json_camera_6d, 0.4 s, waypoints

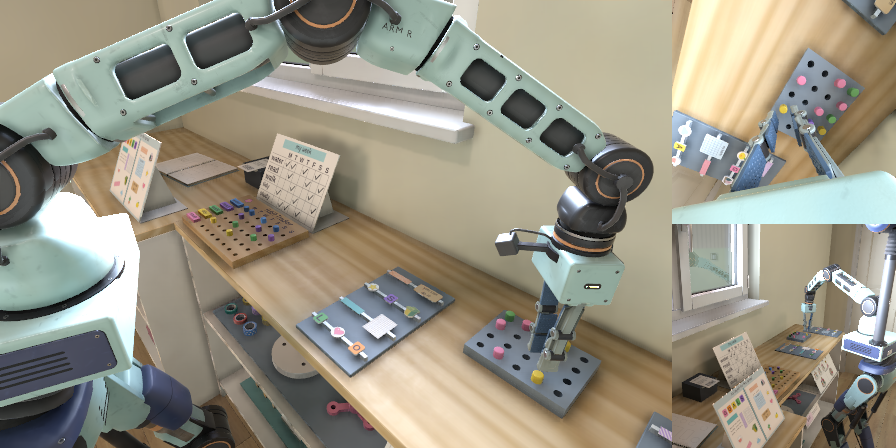R 305 183 563, 2 88 48, 7 -48 88, 24. Base. Camera 1281, -2 -88 -48
{"arm": {"position": [0.305, 0.183, 0.563], "rotation": [-0.997, -0.015, 0.070, 0.069, -0.479, 0.875], "gripper": 0.024}, "base": [0.000, 0.000, 0.000]}

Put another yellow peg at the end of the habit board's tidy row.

{"arm": {"position": [0.310, 0.222, 0.581], "rotation": [-0.996, -0.016, 0.089, 0.086, -0.479, 0.874], "gripper": 0.024}, "base": [0.000, 0.000, 0.000]}
